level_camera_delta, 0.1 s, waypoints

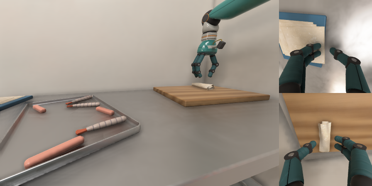R 311 20 533, 0 100 0, -98 0 -21, 48, tips 0 -34 145, 12 32 147, -12 32 147. L -431 81 220, -7 98 19, 33 20 -92, 22, tips 0 20 146, 12 -20 146, -12 -20 147. Base. Head -18 12. Camera 957, 0 21 98, 100 0 0

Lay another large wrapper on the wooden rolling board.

R500500500500501501501t500501500i500500500m500500500 L502502495499500499499t500500499i500500500m500502500 B500500500
